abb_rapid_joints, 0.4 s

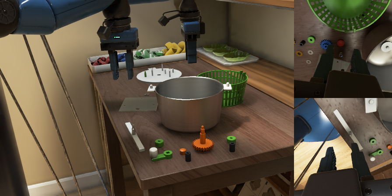R joints -35 -20 118 0 -98 -32, 270 -83 182, 0 0 -100, 92 -39 0, 30. L joints -19 19 71 0 -90 6, 526 60 159, 0 0 -100, -23 -97 0, 33. Torso joints 845. Base. Camera 129 -961 447, 21 91 -36, 96 -25 -8
T_ROB_R: MoveAbsJ [-34.9,-19.8,118.2,0.3,-98.5,-32.4], vmax, fine, tool0;
T_ROB_R: g_MoveTo 30.3;
T_ROB_L: MoveAbsJ [-19.1,19.0,71.4,0.2,-90.0,5.9], vmax, fine, tool0;
T_ROB_L: g_MoveTo 33.3;
Set_torso [845.0];
Set_base [0.0,0.0,0.0];

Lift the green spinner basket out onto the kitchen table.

T_ROB_R: MoveAbsJ [-34.8,-19.8,118.2,0.3,-98.5,-32.5], vmax, fine, tool0;
T_ROB_L: MoveAbsJ [-15.7,3.0,96.6,0.0,-99.4,-20.0], vmax, fine, tool0;
Set_base [0.1,0.2,0.0];
